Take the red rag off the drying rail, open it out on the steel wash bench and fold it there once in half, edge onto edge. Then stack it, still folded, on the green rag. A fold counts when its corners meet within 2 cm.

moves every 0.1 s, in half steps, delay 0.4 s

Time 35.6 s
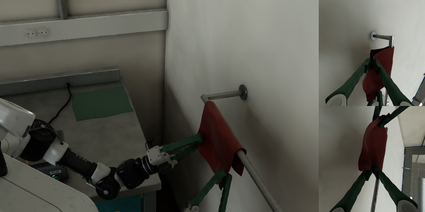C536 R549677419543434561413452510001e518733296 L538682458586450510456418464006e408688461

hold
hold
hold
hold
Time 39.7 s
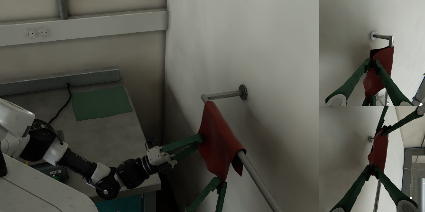C536 R547686421544434561413452510001e514734297 L538682458586450510456418464006e408688461

hold
hold
hold
hold
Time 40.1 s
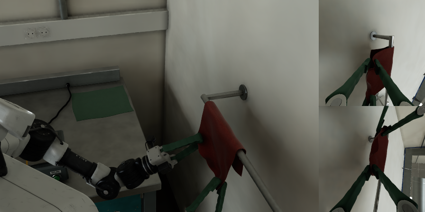C536 R547686421543434561413452510001e514734297 L538682458586449510456418464006e408688461

hold
hold
hold
hold
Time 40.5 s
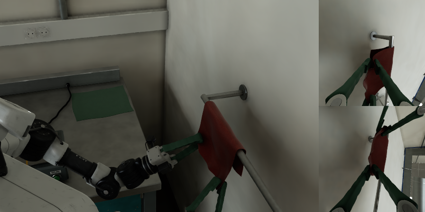C536 R547686421544434561413452510001e514734297 L538682458586449510456418464006e408688461

hold
hold
hold
hold
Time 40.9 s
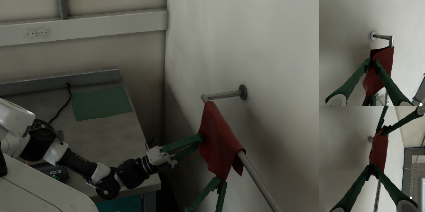C536 R547686421543434561413452510001e514734297 L538682458586450510456418464006e408688461

hold
hold
hold
R483496494504490516500 L481500494491506505500
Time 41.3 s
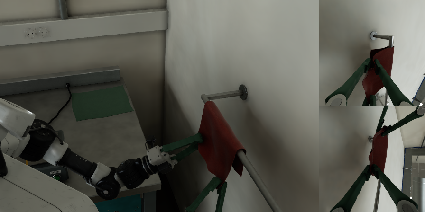C536 R547686421543434561413452510001e514734297 L538682458586450510456418464006e408688461

R468494488507482530500 L462500490483512513500e453466547
R457492486506478534500 L449498489480514514500
R455492487506478534500 L449498489481514513500
R455490487507478536500 L450498486482514515500
R451488488506478534500 L447494490483514517500
R442486492506478534500 L440492492485516518500e429438545
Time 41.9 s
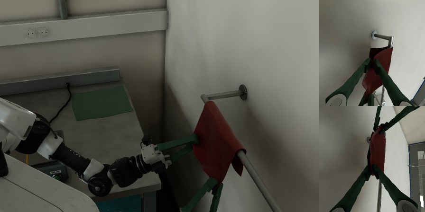C536 R543685419547439563420440502001e511735295 L533682457589455510459413473006e403685466

R434482494506478534500 L432490495486516520500e424428543
R431482504504478533500 L431490504489512521500e414426538
R433482516501476532500 L432490517491510522500e414418532
R437486532498476530500 L438490534494510524500
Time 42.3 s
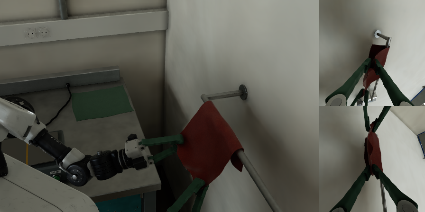C536 R532683416551449569439422487001e503735289 L521681454594467506468406490006e389677475

R443488547497476531500e467512544 L445490548494508524500
R452490560496476529500e472514563 L454492562496504523500
R464492571495478527500e476516575 L464494571498500522500
R477494577493480526500 L476494579499498522500
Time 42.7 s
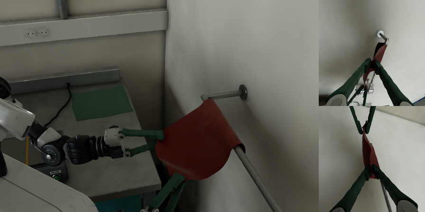C536 R519679417551459576461411478001e493736289 L508679455598481501481402499006e372661483

R487494580493482526500 L486494584499496520500e460454496
R494496583494486525500 L496496587499494520500e471470496
R501498585494488524500 L501496589501492519500e486468497
R505498583492488524500e511494600 L505498588501490519500e500458496
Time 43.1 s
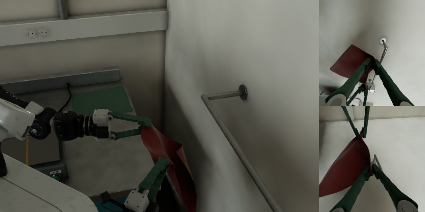C536 R508677432544473585488404476001e485739301 L497677469600499499499400503006e355644485

R506498581491490527500e536486604 L506496585501490521500
R507500578489492528500e552478607 L508498580501490521500
R511500575487494528500e555472608 L509500578499490522500
R512500572486496531500e539468605 L511504575499490522500
